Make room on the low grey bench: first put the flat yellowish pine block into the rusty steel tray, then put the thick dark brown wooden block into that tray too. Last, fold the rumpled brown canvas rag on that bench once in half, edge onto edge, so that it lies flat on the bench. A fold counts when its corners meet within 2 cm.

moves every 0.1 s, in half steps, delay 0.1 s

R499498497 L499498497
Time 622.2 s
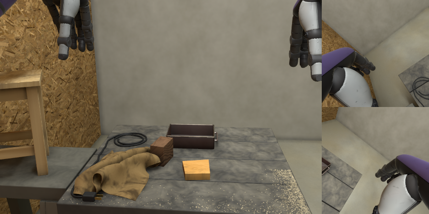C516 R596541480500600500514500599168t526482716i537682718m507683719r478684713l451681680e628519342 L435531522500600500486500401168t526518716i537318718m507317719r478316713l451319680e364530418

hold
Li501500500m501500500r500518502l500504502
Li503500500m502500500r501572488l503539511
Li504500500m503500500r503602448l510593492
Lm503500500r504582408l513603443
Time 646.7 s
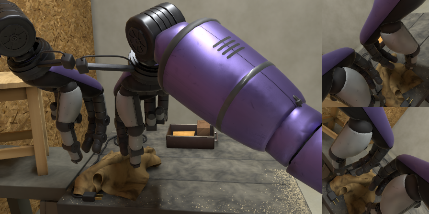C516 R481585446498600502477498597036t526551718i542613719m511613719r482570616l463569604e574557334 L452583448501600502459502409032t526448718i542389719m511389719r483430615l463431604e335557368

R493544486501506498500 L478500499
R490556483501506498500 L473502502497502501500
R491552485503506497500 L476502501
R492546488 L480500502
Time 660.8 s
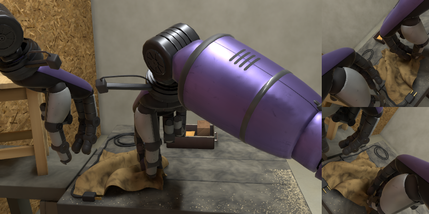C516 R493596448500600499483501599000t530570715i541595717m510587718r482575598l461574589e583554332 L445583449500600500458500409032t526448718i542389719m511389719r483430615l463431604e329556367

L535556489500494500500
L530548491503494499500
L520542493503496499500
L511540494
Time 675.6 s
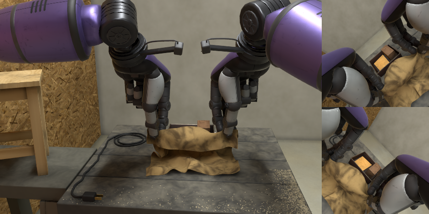C516 R544584477501600500485500599000t530570715i541595717m510587719r482575598l461574589e605540340 L495584479501600501472502404000t526435717i541414719m511414718r482425598l461426589e362513432

R499544461 L498546460
R499548471 L497548471
R499548482 L499548482
R499544487 L498544488
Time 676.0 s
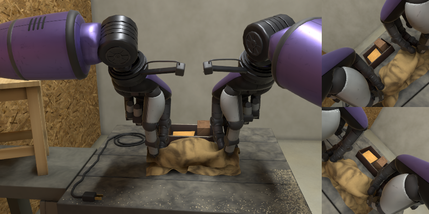C516 R544594470500600500485500599000t530570715i541595717m510587719r482575598l461574589e606543330 L495594472500600501472501404000t526435717i541414719m511414718r482425598l461426589e362518428

R501526494 L499526493
L500506496500500500500
L498496499
L499498497
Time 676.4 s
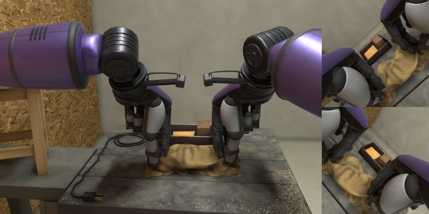C516 R544599469500600499485500599000t530570715i541595717m510587719r482575598l461574589e605544327 L495599471500600500472500404000t526435717i541414719m511414718r482425598l461426589e362521426

R499500497
hold
hold
R499500497
hold
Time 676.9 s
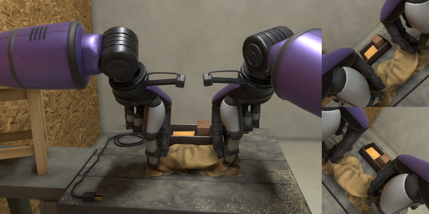C516 R544599469500600499485501599000t530570715i541595717m510587719r482575598l461574589e605544327 L495599471500600500472500404000t526435717i541414719m511414718r482425598l461426589e362521426

hold
hold
R500504496 L499504491e506498501
R501512494 L503512484e507502499
R500516496 L502516486
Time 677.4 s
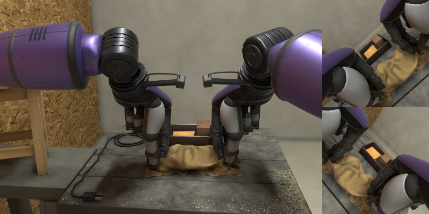C516 R544600468500600499485501599000t530570715i541595717m510587719r482575598l461574589e605544327 L495600470500600500472500404000t526435717i541414719m511414718r482425598l461426589e362521426

R502516496 L499516491
R506514496 L493510495
R511510496 L489506495
R516502498 L484504497
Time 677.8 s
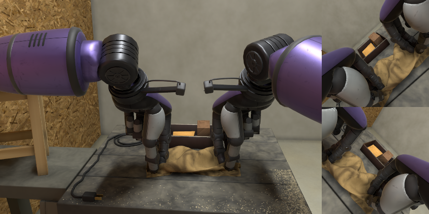C516 R544603468500600499485501599000t530570715i541596717m510587719r482575598l461574589e605544326 L495602468500600500472500404000t526435717i541414719m511414718r482425598l461426589e362522425

R518502499 L483504499
L488504497
hold
hold
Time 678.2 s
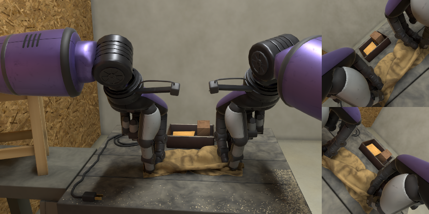C516 R547603468500600499484501599000t530570715i541595717m510587719r482575598l461574589e606543325 L492602468501600500472500404000t526435717i541414719m511414718r482425598l461426589e359522425

hold
hold
R501484498501508498500 L501490494
R497466497501514498500 L502478490
R495458491500514500500 L502470486
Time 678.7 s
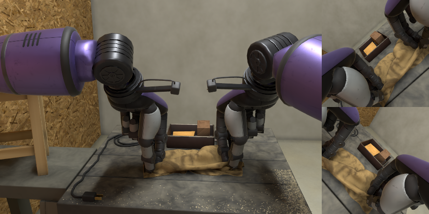C516 R547601468500600500489500599000t530571715i541595717m510587719r482575598l461574589e605544325 L492601468500600500472500404000t526435717i541414719m511414718r482425598l461426589e359522425

R494464489498510499500 L502472481
R496472485 L501480477e507494505
R496480483 L498488473e507496503
R498492490 L501498483
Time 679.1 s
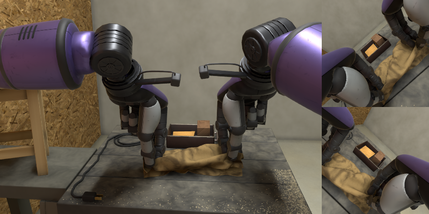C516 R546594465500600500495500600000t530571715i541595717m510587719r482575598l461574589e604545324 L492596464501600500472501404000t526435717i541414719m511414718r482425598l461426589e359522425

R498508499498500499500 L502508494499500502500
R498518510 L502516505
R498520514 L502516510
R498518514 L502512512
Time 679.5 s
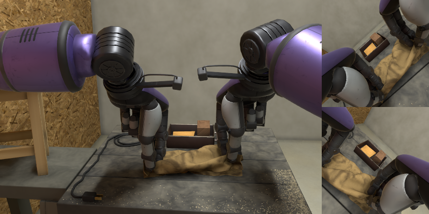C516 R545595465500600499495501600000t530571715i541595717m510587719r482575598l461574589e603545325 L492598463500600500473500404000t526435717i541414719m511414718r482425598l461426589e360522425

R500518515 L502510512
R500516515 L502510512
R501516513 L502508510
R499516508 L501508509
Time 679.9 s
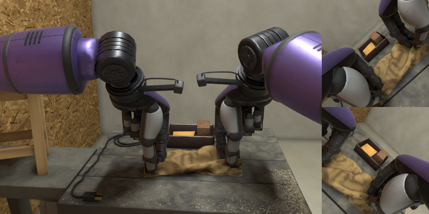C516 R545600469500600498494502600000t530571715i541595717m510587719r482575598l461574589e601546327 L493601466499600500472499404000t526435717i541414719m511414718r482425598l461426589e361522425

R500514504 L500508504
R501508503 L499506502
R500502500
hold
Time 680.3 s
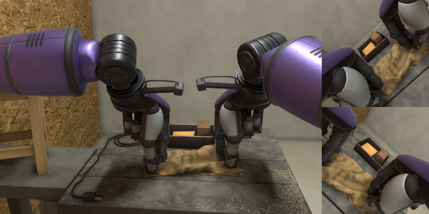C516 R545602471500600499495501600000t530571715i541595717m510586718r482575598l461574589e600546328 L493602467500600500472500404000t526435717i541414719m511414718r482425598l461426589e361523425

hold
hold
Li497512495
Rt498509496i499501500m500498497r500499503l501499502 Lt502483494i499503498m499502497r500501503l501501502
Rt497492501i500511502m501515500r500498507l502496508 Lt501502499i500486501m500484500r500502507l502504508
